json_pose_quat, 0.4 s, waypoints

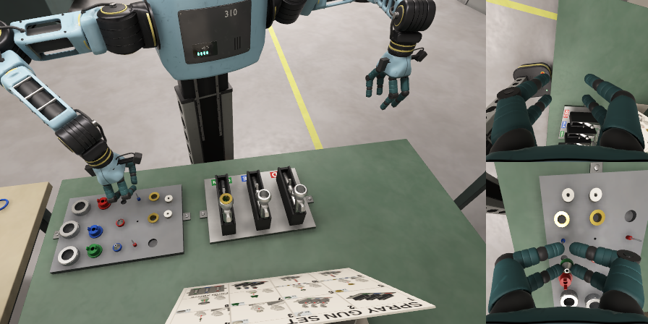R 301 -344 67, 6 20 -98, 96 -28 0, 5, tips 19 -11 109, 19 11 109, -19 13 112, -19 -13 112. L 380 399 216, 9 -1 -100, 99 -9 9, 49, tips 19 33 131, 19 -33 131, -19 -33 131, -19 33 131. Base. Camera 830 -237 715, -59 26 -77, 40 92 1
{"right": {"position": [0.301, -0.344, 0.067], "rotation": [0.061, -0.795, -0.598, -0.084], "gripper": 0.005, "thumb": [0.019, -0.011, 0.109], "index": [0.019, 0.011, 0.109], "middle": [-0.019, 0.013, 0.112], "ring": [-0.019, -0.013, 0.112]}, "left": {"position": [0.380, 0.399, 0.216], "rotation": [0.035, 0.738, 0.673, 0.029], "gripper": 0.049, "thumb": [0.019, 0.033, 0.131], "index": [0.019, -0.033, 0.131], "middle": [-0.019, -0.033, 0.131], "ring": [-0.019, 0.033, 0.131]}, "base": [0.000, 0.000, 0.000]}

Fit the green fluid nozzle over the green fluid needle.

{"right": {"position": [0.357, -0.269, 0.127], "rotation": [0.062, -0.795, -0.598, -0.082], "middle": [-0.019, 0.005, 0.105], "ring": [-0.019, -0.005, 0.105]}, "left": {"position": [0.381, 0.400, 0.216], "rotation": [0.035, 0.738, 0.673, 0.028], "index": [0.019, -0.034, 0.131]}}
